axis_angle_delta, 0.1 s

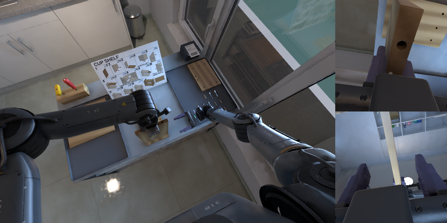R 377 -168 105, 0 100 0, -100 0 0, 76. L 377 -14 271, 0 0 -100, 100 -1 0, 20. Base. Camera 209 -21 964, 30 -13 -94, -40 -92 0

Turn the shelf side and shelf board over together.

right position: -0.1 0.0 0.0
left position: -0.3 0.2 -1.5; rotation: 0.03 0.11 0.99 0.5; gripper: 0.0
base: 0.0 0.0 0.0
